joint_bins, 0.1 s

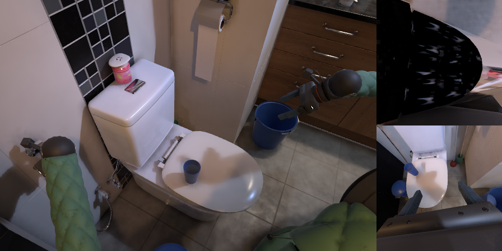R joints 57 36 -73 138 -137 73 40, 542 67 788, 38 55 -74, 82 -57 0, 90. L joints -19 59 29 96 39 -68 -142, 594 923 684, 43 43 -79, 71 -70 0, 23. Torso joints 505. Camera 58 604 1409, 61 -20 -77, -28 -96 3

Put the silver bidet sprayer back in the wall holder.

128 128 128 128 128 128 128 209 128 128 128 127 128 129 128 0 128
